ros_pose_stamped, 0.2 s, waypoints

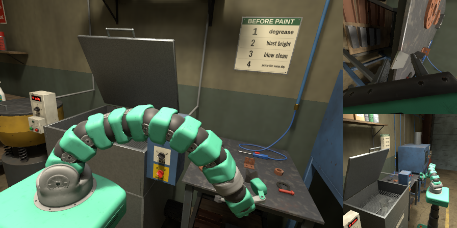R 428 -577 33, 82 -2 -57, 53 40 75, 53. Camera -340 -480 653, 90 30 -31, 34 -94 7
pose: {position: {x: 0.4277, y: -0.5774, z: 0.0330}, orientation: {x: 0.491, y: 0.739, z: 0.244, w: 0.392}}
gripper: {position: 0.0535}

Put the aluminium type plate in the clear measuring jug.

pose: {position: {x: 0.4265, y: -0.5779, z: 0.0281}, orientation: {x: 0.515, y: 0.687, z: 0.269, w: 0.435}}
gripper: {position: 0.0495}
